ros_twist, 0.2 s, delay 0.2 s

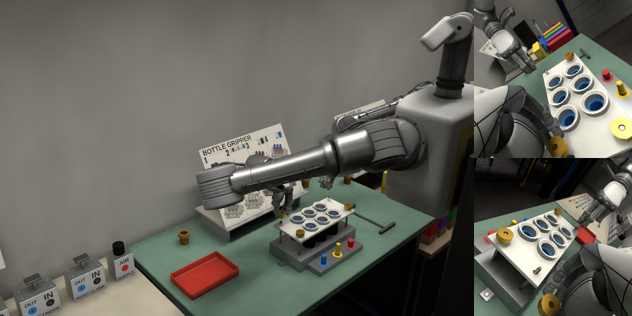R 531 -187 162, 1 0 -100, -17 98 0, 22, tips 15 31 134, 26 69 135, 7 68 135, -11 46 60. L 490 123 179, -1 1 -100, -12 99 1, 21, tips 15 -30 135, 26 -68 136, 7 -68 135, -11 -46 60. Base. Camera -432 1122 1016, 69 -59 -42, -66 -75 -1

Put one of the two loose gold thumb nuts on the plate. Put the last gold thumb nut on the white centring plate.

right_twist: {linear: {x: -0.062, y: 0.093, z: 0.018}, angular: {x: -0.01, y: -0.05, z: 0.90}}
right_gripper: {position: 0.007}
right_thumb: {thumb_x: 0.000, thumb_y: 0.000, thumb_z: 0.000}
right_index: {index_x: 0.000, index_y: 0.000, index_z: 0.000}
right_middle: {middle_x: 0.000, middle_y: 0.000, middle_z: 0.000}
right_ring: {ring_x: 0.000, ring_y: 0.000, ring_z: 0.000}
left_twist: {linear: {x: 0.002, y: 0.009, z: 0.001}, angular: {x: -0.01, y: 0.00, z: 1.90}}
left_gripper: {position: 0.007}
left_thumb: {thumb_x: 0.000, thumb_y: 0.000, thumb_z: 0.000}
left_index: {index_x: 0.000, index_y: 0.000, index_z: 0.000}
left_middle: {middle_x: 0.000, middle_y: 0.000, middle_z: 0.000}
left_ring: {ring_x: 0.000, ring_y: 0.000, ring_z: 0.000}
cmd_vel: {linear: {x: 0.000, y: 0.000}, angular: {z: 0.00}}
